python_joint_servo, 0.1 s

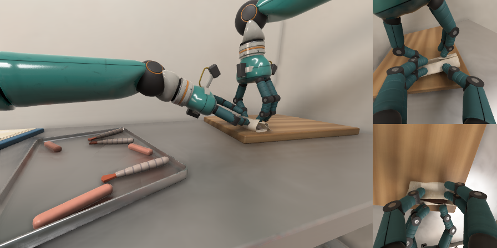R joints 135 82 -111 103 107 -81 -146, 498 -319 900, -6 -9 -99, -99 -14 8, 38, tips 0 -28 146, 12 27 146, -12 26 147. L joints 97 22 -64 77 107 -33 33, 496 -272 899, -6 -92 -38, -96 16 -25, 28, tips 0 23 146, 12 -22 147, -12 -22 147. Torso joints 382. Base. Head -18 12. Camera 184 -29 959, 93 -30 -21, -31 -95 0
right.servo_j([2.358, 1.432, -1.937, 1.795, 1.872, -1.411, -2.555])
right.gripper.move(0.038)
right.move_thumb(0.000, -0.028, 0.146)
right.move_index(0.012, 0.027, 0.146)
right.move_middle(-0.012, 0.026, 0.147)
left.servo_j([1.692, 0.379, -1.116, 1.344, 1.876, -0.573, 0.584])
left.gripper.move(0.028)
left.move_thumb(0.000, 0.023, 0.146)
left.move_index(0.012, -0.022, 0.147)
left.move_middle(-0.012, -0.022, 0.147)
torso.move(0.382)
base.move(0.000, 0.000, 0.000)
head.move(-0.313, 0.209)

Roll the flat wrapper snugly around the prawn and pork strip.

right.servo_j([2.399, 1.458, -1.983, 1.817, 1.855, -1.392, -2.553])
right.move_middle(-0.012, 0.027, 0.147)
left.servo_j([1.699, 0.383, -1.117, 1.348, 1.873, -0.572, 0.592])
left.move_thumb(0.000, 0.023, 0.145)
torso.move(0.380)
